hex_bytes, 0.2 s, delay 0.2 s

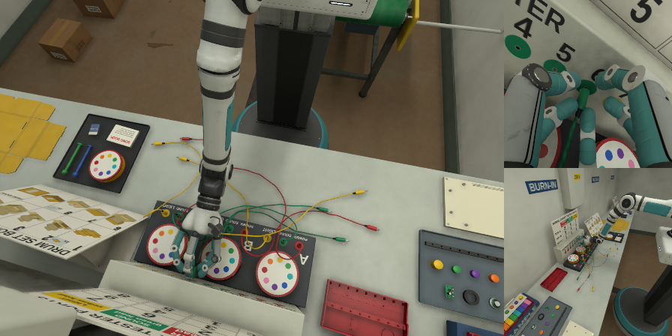R -184 682 25, -23 30 -93, -90 30 32, 32, tips 0 -26 147, 25 -8 146, 16 21 146, -12 16 142, -18 -6 141. Base. Camera 819, -5 92 39, 100 6 0

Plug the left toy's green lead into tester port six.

800800800800800800C5E8008008008008008008008008008468548237D8810820800800800
